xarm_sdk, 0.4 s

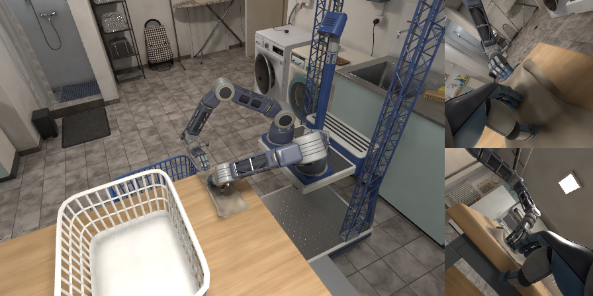R 692 -57 887, 0 71 -71, 0 71 71, 48, tips 13 9 105, 18 70 105, 4 70 106, -11 70 102. L 696 103 893, 0 -1 -100, -11 99 -1, 49, tips 12 -8 104, 18 -70 105, 3 -70 105, -10 -70 102. Camera 980 924 1825, -28 -73 -63, -91 41 -6
right.set_servo_cartesian([692.5, -57.0, 887.3, 135.2, 0.0, 179.9])
right.set_gripper_position(508)
right.move_thumb(12.8, 9.0, 104.7)
right.move_index(17.5, 69.6, 105.1)
right.move_middle(3.8, 70.0, 105.6)
right.move_ring(-10.7, 70.4, 102.3)
left.set_servo_cartesian([696.0, 102.6, 892.6, -179.6, 0.1, -173.9])
left.set_gripper_position(521)
left.move_thumb(12.3, -7.7, 104.3)
left.move_index(17.9, -69.7, 105.2)
left.move_middle(3.1, -69.7, 104.9)
left.move_ring(-10.1, -70.1, 102.2)

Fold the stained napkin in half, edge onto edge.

right.set_servo_cartesian([692.5, -57.0, 887.4, 135.2, 0.0, 179.9])
right.set_gripper_position(510)
right.move_thumb(12.6, 9.4, 105.1)
right.move_index(17.5, 70.2, 104.8)
right.move_ring(-10.6, 70.5, 102.3)
left.set_servo_cartesian([696.3, 70.0, 890.7, -179.4, 0.1, -173.8])
left.set_gripper_position(494)
left.move_thumb(12.6, -10.9, 105.2)
left.move_index(17.8, -69.9, 105.3)
left.move_middle(4.1, -69.7, 105.9)
left.move_ring(-10.1, -70.3, 102.2)
